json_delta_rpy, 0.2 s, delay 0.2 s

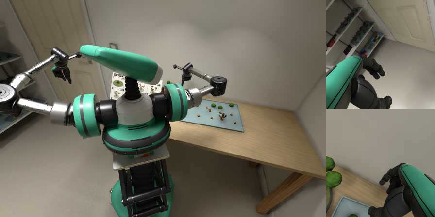R 552 -488 155, 7 9 -99, 81 -58 0, 34, tips 15 13 125, 15 80 126, 6 44 74, -10 40 66, -21 39 60. L 475 368 331, 0 0 -100, -85 -53 0, 45, tips 15 -16 124, 24 -76 125, 6 -77 125, -10 -40 66, -21 -39 59. Base. Camera -538 44 835, 74 -24 -63, -28 -96 3

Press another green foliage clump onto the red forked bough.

{"right": {"position": {"x": -37.0, "y": -39.0, "z": -12.4}, "rotation": {"roll": 2.2, "pitch": -1.6, "yaw": -3.8}}}
